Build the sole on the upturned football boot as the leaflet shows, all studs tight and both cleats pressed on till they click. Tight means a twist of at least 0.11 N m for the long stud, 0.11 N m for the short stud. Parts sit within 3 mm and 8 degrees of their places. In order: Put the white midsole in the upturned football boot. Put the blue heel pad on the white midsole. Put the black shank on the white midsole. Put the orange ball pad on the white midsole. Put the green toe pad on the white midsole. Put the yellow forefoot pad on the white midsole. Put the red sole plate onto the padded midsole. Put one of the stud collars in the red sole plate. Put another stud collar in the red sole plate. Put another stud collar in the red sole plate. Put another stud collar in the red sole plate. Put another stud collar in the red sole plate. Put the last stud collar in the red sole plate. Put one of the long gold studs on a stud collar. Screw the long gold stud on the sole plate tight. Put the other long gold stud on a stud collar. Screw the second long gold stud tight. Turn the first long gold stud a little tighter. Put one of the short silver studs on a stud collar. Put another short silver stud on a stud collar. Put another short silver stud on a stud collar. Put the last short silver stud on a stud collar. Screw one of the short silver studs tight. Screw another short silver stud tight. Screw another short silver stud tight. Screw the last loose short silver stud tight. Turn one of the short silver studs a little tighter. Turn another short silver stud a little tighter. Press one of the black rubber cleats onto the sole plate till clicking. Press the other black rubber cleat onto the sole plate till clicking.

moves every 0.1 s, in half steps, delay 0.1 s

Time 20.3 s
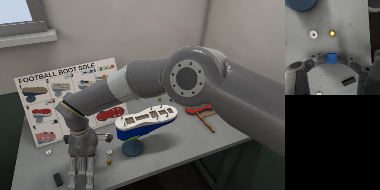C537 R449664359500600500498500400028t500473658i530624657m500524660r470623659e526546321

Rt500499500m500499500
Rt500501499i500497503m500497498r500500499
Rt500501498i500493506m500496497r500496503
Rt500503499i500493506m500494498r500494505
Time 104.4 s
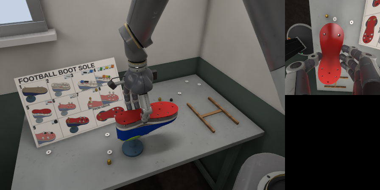C537 R498618382502600499464501593053t500456675i530535678m500532678r470539678e526482316

R501510501
R500510500
R501510499
R501510499
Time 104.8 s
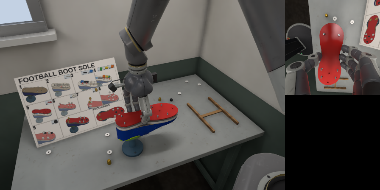C537 R498620382502600499464501593053t500455675i530535678m500531678r470539678e525483317

hold
hold
hold
Rt500508500i500499501m500497500r500500501
Rt500494504i500515503m500513504r500523504
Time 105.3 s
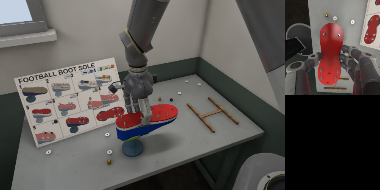C537 R498621382502600499464501593053t500455675i530535678m500531678r470539678e525483317

Rt500473506i500553500m500530505r500550499
Rt500459502i500572489m500549501r500568487
Rt500459497i500565481m500547496r500554483
Ri500542478r500533484
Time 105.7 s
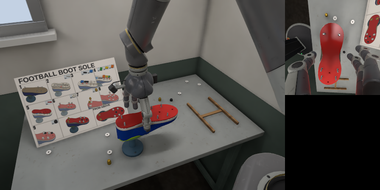C537 R498621382502600499464501593102t500435681i530581680m500560683r470584679e525483317

Ri500521486r500520486
Rt500495498i500511491
Rt500497499r500508494
R500490500t500506499m500492500
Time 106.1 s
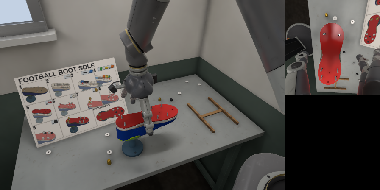C537 R498621382502600499464501593152t500409677i530623658m500590678r470622659e525483317

R501474499t500510499m500488500
R507462483500498500500t500510499m500489500
R516458456501494499500t500509499m500489500
R526464431503490494500t500508500m500489500
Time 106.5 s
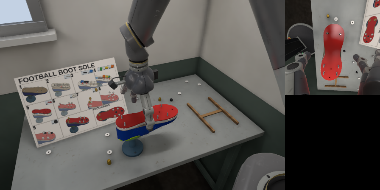C537 R499615380502600500463501593136t500419676i530625657m500578678r470625657e527480315

R531472415503486494500t500507500m500489500
R535480407503486494500t500507500m500489500
R536484403503486492500t500507500m500489500
R529484401503486492500t500507500m500489500
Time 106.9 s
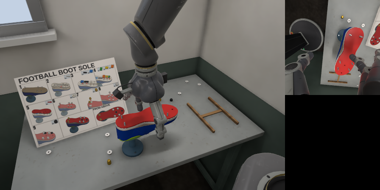C537 R505610363504600503455499589116t500426676i530625657m500566678r470625657e539472301

R518486400503486492500t500508500m500489500
R498488402503486492500t500508500m500489500
R474490408505486493500t500509499m500488496
R446494419505484493500t500509499m500488491
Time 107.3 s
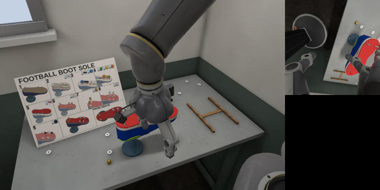C537 R509606339509599508445498583092t500435677i530625657m500551678r470625657e554467290

R423500435503484494500t500510500m500488485
R410512460503486494500t500510500m500488486
R406526488503486494500t500509500m500489491
R414544513503486494500t500511493m500490496
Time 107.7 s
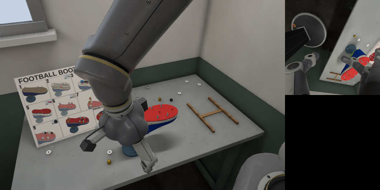C537 R492608328512598514436497576065t500446676i530625657m500534662r470625657e547468288

R429558532504486496500t500512489m500491499
R444566548504486499500t500512485
R456568559506484500500t500513487
R464570565507484499500t500510492e420550518
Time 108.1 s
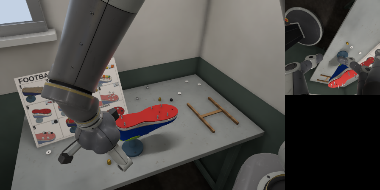C537 R477620335515597518428498569040t500461664i530625657m500524660r470625657e524476290

R470570568507486499500t500507496
R471570569507486499500t500505499
R471570569507484499500t500504501
R474572569508484500500t500504501
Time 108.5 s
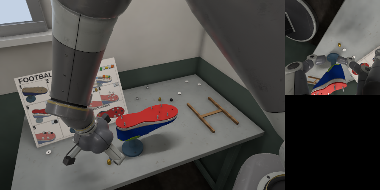C537 R470636349515596524420497560030t500470657i530625657m500524660r470625657e507488296

R474574569508486500500
R478568565507486499500t500502500
R483556556506488500500
R488540540504492502500
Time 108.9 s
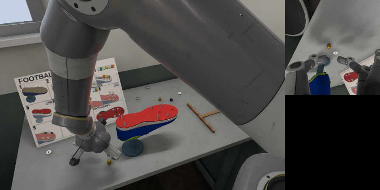C537 R465650362514594529415497552027t500473658i530625657m500524660r470625657e495502303

R494524527504496502500
R498512515
R498504507501498501500
hold
